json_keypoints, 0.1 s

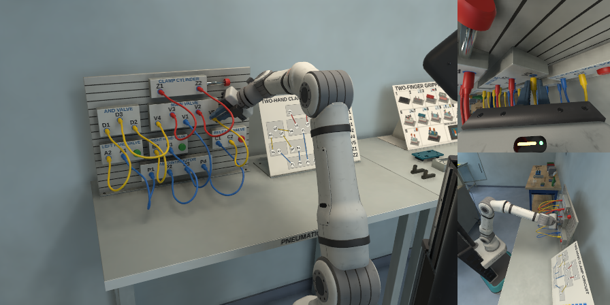R 485 -512 248, 80 -18 -58, -59 -43 -68, 13. Base. Camera 149 679 606, 22 -90 -37, -97 -24 0
{"arm": {"points": [389.1, -489.9, 316.7, 494.4, -504.9, 258.7, 475.0, -519.0, 236.5]}, "base": [0.0, 0.0, 0.000]}

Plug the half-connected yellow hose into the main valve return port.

{"arm": {"points": [393.7, -495.2, 316.3, 495.4, -513.4, 254.4, 483.3, -522.3, 240.5]}, "base": [0.0, -0.1, 0.000]}
